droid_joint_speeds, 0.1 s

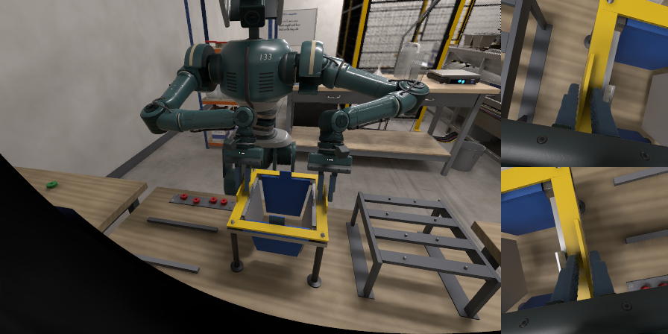R joints 69 9 -86 103 -133 95 90, 424 46 202, 38 1 -92, 2 -100 0, 17. L joints 51 72 -66 127 -127 73 58, 421 290 202, 40 1 -92, 2 -100 0, 17. Torso joints 489. Base. Camera 963 224 613, -83 -23 -52, -25 97 -4

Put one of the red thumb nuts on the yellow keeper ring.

[0.09, 0.00, 0.10, 0.08, 0.11, 0.10, -0.04, 0.85, 0.14, 0.04, 0.10, 0.05, 0.25, 0.14, -0.12, 0.85, 0.002, 0.000, 0.000, 0.00]
